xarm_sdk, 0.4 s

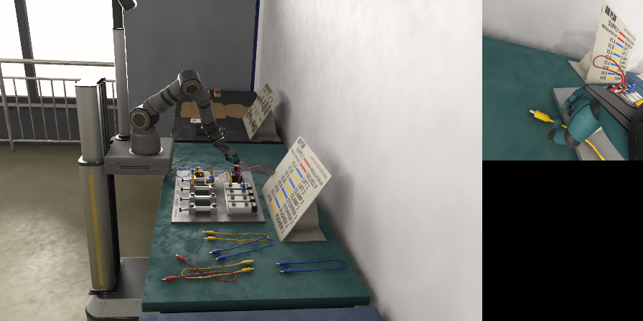R 469 89 38, 22 21 -95, 67 -74 -1, 13, tips 15 22 90, 14 57 91, 5 36 62. Base. Camera 295 -1745 832, 11 92 -39, 99 -9 6
arm.set_servo_cartesian([468.6, 88.8, 38.4, -179.7, -17.8, 41.9])
arm.set_gripper_position(132)
arm.move_thumb(14.5, 21.7, 90.1)
arm.move_index(14.2, 57.4, 91.4)
arm.move_middle(5.3, 36.4, 62.1)
base.move(0.0, 0.0, 0.0)

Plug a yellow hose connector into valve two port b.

arm.set_servo_cartesian([482.9, 98.5, 15.7, -180.0, -17.0, 49.6])
arm.set_gripper_position(138)
arm.move_thumb(14.2, 20.8, 89.9)
arm.move_index(14.4, 56.9, 90.8)
arm.move_middle(4.6, 36.5, 62.2)
base.move(0.1, 0.0, 0.0)
